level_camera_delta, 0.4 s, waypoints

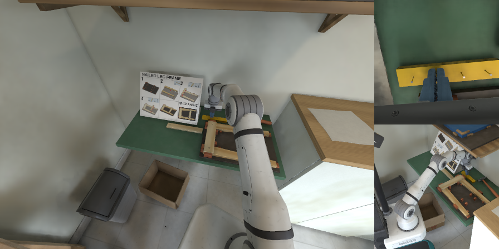R 173 654 694, 6 99 10, 98 -4 -22, 2. Base. Head 29 47. Camera 1508, 0 73 68, 100 0 0

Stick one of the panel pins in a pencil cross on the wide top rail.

R511500497499500496498 B500500500 E501500
